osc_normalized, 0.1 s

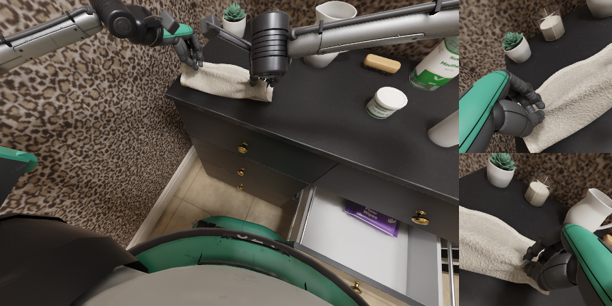R 504 51 923, 15 17 -97, 97 -21 11, 0, tips 19 42 123, 27 55 126, 4 55 126, -13 49 121, -28 51 109. L 539 230 919, 8 -20 -98, -97 21 -12, 0, tips 16 -44 123, 23 -57 126, 4 -55 124, -13 -51 122, -28 -53 110. Base. Head 14 55. Camera 131 18 1250, 43 14 -89, 24 -97 -4

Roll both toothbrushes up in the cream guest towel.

[-0.036, 0.006, 0.003, -0.018, -0.044, 0.005, 1.00, 0.000, 0.000, 0.000, 0.000, 0.000, 0.000, 0.000, 0.000, 0.000, 0.000, 0.000, 0.000, 0.000, 0.000, 0.000, -0.034, 0.010, 0.002, -0.020, -0.060, -0.006, 1.00, 0.000, 0.000, 0.000, 0.000, 0.000, 0.000, 0.000, 0.000, 0.000, 0.000, 0.000, 0.000, 0.000, 0.000, 0.000, 0.000, 0.000, 0.000, 0.000, 0.000]
